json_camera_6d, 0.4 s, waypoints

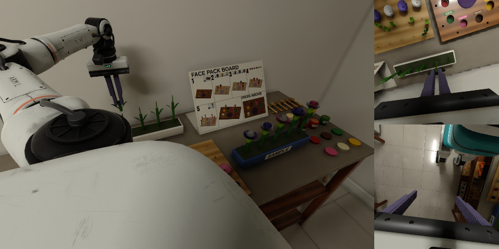R 305 273 29, 0 78 63, -36 -59 72, 128. L -272 -92 723, 0 78 63, -97 16 -20, 11. Base. Head 69 39. Camera 603, 0 -78 -63
{"right": {"position": [0.305, 0.273, 0.029], "rotation": [-0.933, 0.227, -0.281, -0.361, -0.588, 0.724], "gripper": 0.128}, "left": {"position": [-0.272, -0.092, 0.723], "rotation": [0.259, 0.607, -0.751, -0.966, 0.162, -0.202], "gripper": 0.011}, "base": [0.000, 0.000, 0.000], "head": [1.201, 0.680]}

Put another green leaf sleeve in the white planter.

{"right": {"position": [0.305, 0.273, 0.029], "rotation": [-0.933, 0.227, -0.281, -0.361, -0.588, 0.724], "gripper": 0.128}, "left": {"position": [-0.271, -0.072, 0.736], "rotation": [0.259, 0.607, -0.751, -0.966, 0.162, -0.202], "gripper": 0.000}, "base": [0.000, 0.000, 0.000], "head": [1.201, 0.680]}
